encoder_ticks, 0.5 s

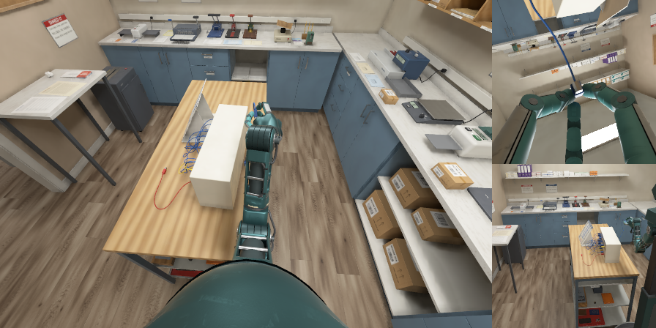R joints 6 32 117 -14 -94 -50, 682 -42 419, 97 20 -15, -4 72 69, 12, tips 0 -7 151, 17 10 155, -14 8 153. Torso joints 831. Base. Head 0 50. Camera 107 0 822, 64 0 -77, 0 -100 0
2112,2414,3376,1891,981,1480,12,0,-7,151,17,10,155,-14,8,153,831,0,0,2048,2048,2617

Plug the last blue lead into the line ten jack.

2118,2324,3556,1942,982,1480,0,0,3,146,3,2,148,-14,8,153,831,0,0,2048,2049,2617
